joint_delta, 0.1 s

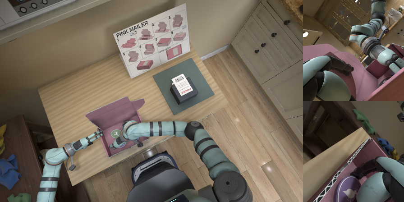R joints 47 18 -61 85 84 -66 -12, 380 80 885, 0 2 -100, -2 100 2, 66, tips 13 0 105, 17 75 107, 3 83 105. L joints 31 54 -41 84 -58 64 71, 451 171 978, 9 -61 -79, -11 78 -62, 81, tips 12 10 103, 18 -89 104, 3 -90 105. Torso joints 352. Base. Camera 262 -54 1940, 24 -12 -96, -45 -89 0

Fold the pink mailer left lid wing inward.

R500497495492495498500486t500505500i500490500m500500500 L508493495495497495507499t500499500i500500500m500498500 B500500500
